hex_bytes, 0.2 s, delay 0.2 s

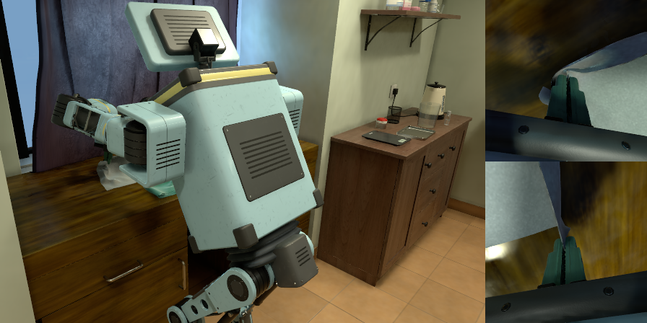R -424 563 1581, -21 96 20, -70 -29 66, 2. L -537 571 1459, -29 92 26, 96 27 11, 2. Base. Camera 1399, 1 36 93, 100 -4 0

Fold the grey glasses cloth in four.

8047DB7F77ED801800FFB7EA8257E48057F39B0F79800800800
